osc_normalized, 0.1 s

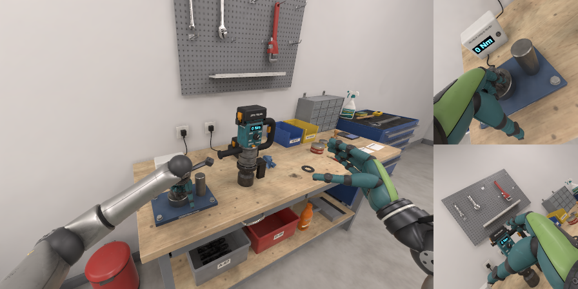R 558 -115 375, 38 92 4, 84 -36 40, 96, tips 15 -12 123, 21 106 124, 4 106 125, -13 107 122, -28 104 102. L 615 302 96, 0 -13 -99, -73 -68 9, 69, tips 15 12 123, 20 -100 126, 6 -43 74, -10 -40 66, -21 -39 60. Camera 138 27 584, 86 27 -43, 30 -95 0

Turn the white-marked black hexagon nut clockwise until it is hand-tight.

[0.000, 0.004, 0.000, 0.000, 0.000, 0.001, -1.00, 0.000, 0.000, 0.000, 0.000, 0.000, 0.000, 0.000, 0.000, 0.000, 0.000, 0.000, 0.000, 0.000, 0.000, 0.000, -0.051, 0.087, -0.002, 0.000, 0.000, 0.001, -0.47, 0.000, 0.000, 0.000, 0.000, 0.000, 0.000, 0.000, 0.000, 0.000, 0.000, 0.000, 0.000, 0.000, 0.000, 0.000]
